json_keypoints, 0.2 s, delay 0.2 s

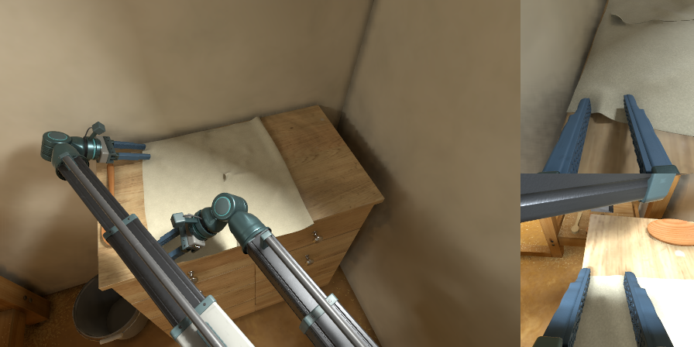R 231 618 895, -57 61 -55, 73 68 0, 39. L 494 873 895, 70 -46 -55, -55 -83 0, 38. Camera 68 258 1624, 56 26 -79, 44 -90 1
{"right": {"points": [299.1, 545.3, 961.5, 209.2, 598.2, 895.2, 252.4, 638.6, 895.3]}, "left": {"points": [409.9, 928.4, 961.0, 477.5, 849.0, 895.0, 509.8, 897.7, 895.2]}}

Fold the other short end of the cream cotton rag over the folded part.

{"right": {"points": [300.2, 547.0, 960.9, 214.2, 603.5, 894.5, 249.6, 636.7, 894.6]}, "left": {"points": [410.5, 927.3, 960.5, 480.6, 852.5, 893.5, 507.3, 892.9, 893.9]}}
